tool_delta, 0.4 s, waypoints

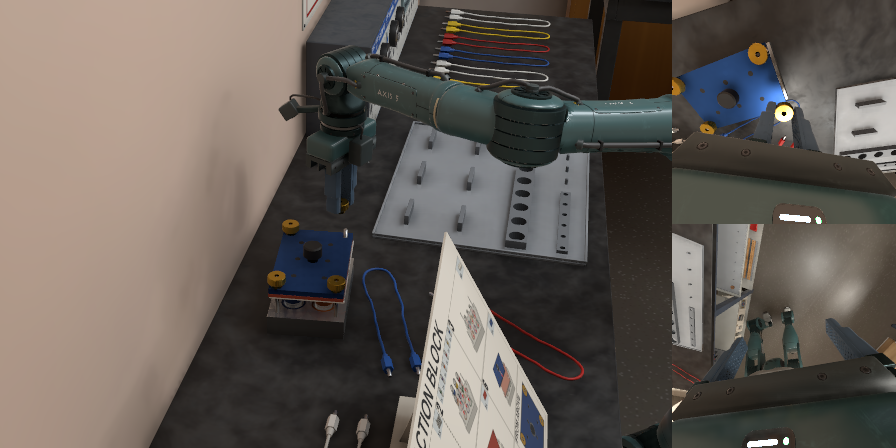R 781 562 1644, 0 100 0, 94 0 35, 110. L 19 754 1296, 0 100 0, 60 0 80, 24. Base. Camera 889, 1 52 85, 100 -2 0

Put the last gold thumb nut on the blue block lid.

R500500500 L499496500500500499494 B500500500
